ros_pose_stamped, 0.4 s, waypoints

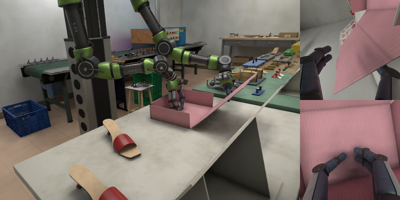R 473 41 822, 38 -18 -91, -9 -98 16, 18, tips 0 -17 144, 12 18 147, -12 18 146. L 666 127 923, 25 -97 -3, 29 11 -95, 89, tips 0 53 146, 12 -53 147, -12 -53 147. Base. Camera 924 -817 1213, -56 76 -34, 81 58 -4
right_pose: {position: {x: 0.4734, y: 0.0412, z: 0.8215}, orientation: {x: 0.976, y: -0.029, z: 0.196, w: 0.086}}
right_gripper: {position: 0.0176}
right_thumb: {thumb_x: 0.0000, thumb_y: -0.0168, thumb_z: 0.1443}
right_index: {index_x: 0.0115, index_y: 0.0177, index_z: 0.1466}
right_middle: {middle_x: -0.0115, middle_y: 0.0182, middle_z: 0.1461}
left_pose: {position: {x: 0.6663, y: 0.1272, z: 0.9228}, orientation: {x: 0.020, y: 0.719, z: -0.667, w: 0.194}}
left_gripper: {position: 0.0893}
left_thumb: {thumb_x: 0.0000, thumb_y: 0.0534, thumb_z: 0.1456}
left_index: {index_x: 0.0115, index_y: -0.0531, index_z: 0.1468}
left_middle: {middle_x: -0.0115, middle_y: -0.0529, middle_z: 0.1469}
base: {forward: 0.0000, left: 0.0000, turn_left: 0.000}

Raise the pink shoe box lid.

right_pose: {position: {x: 0.4713, y: 0.0387, z: 0.8111}, orientation: {x: 0.977, y: -0.027, z: 0.190, w: 0.094}}
right_gripper: {position: 0.0334}
right_thumb: {thumb_x: 0.0000, thumb_y: -0.0336, thumb_z: 0.1491}
right_index: {index_x: 0.0115, index_y: 0.0183, index_z: 0.1464}
right_middle: {middle_x: -0.0115, middle_y: 0.0180, middle_z: 0.1462}
left_pose: {position: {x: 0.6437, y: 0.1270, z: 0.9343}, orientation: {x: 0.088, y: 0.719, z: -0.653, w: 0.221}}
left_gripper: {position: 0.0883}
left_thumb: {thumb_x: 0.0000, thumb_y: 0.0521, thumb_z: 0.1459}
left_index: {index_x: 0.0115, index_y: -0.0538, index_z: 0.1465}
left_middle: {middle_x: -0.0115, middle_y: -0.0530, middle_z: 0.1469}
